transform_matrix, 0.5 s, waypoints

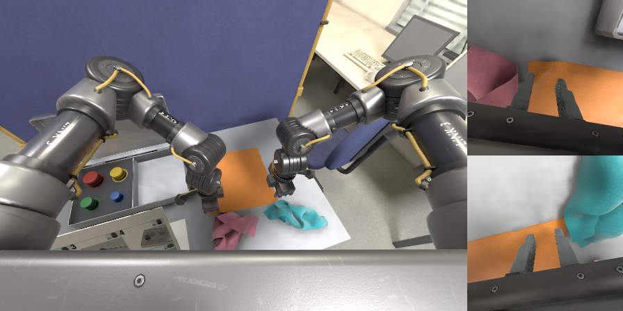R 383 -158 46, 0 0 -100, -98 -21 0, 30. L 333 77 44, 0 0 -100, 98 19 0, 34. Base. Head 0 56. Camera 121 0 671, 56 0 -83, 0 -100 0
right matrix: 0.207 -0.978 0.001 0.383 -0.978 -0.207 -0.001 -0.158 0.001 -0.001 -1.000 0.046; gripper: 0.030
left matrix: -0.191 0.982 0.004 0.333 0.982 0.191 0.000 0.077 -0.001 0.004 -1.000 0.044; gripper: 0.034
base: 0.000 0.000 0.000
head: -0.002 0.981

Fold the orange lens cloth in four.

right matrix: 0.208 -0.978 0.001 0.386 -0.978 -0.208 -0.002 -0.157 0.002 -0.001 -1.000 0.057
left matrix: -0.191 0.982 0.003 0.335 0.982 0.191 0.001 0.077 0.000 0.003 -1.000 0.055; gripper: 0.031
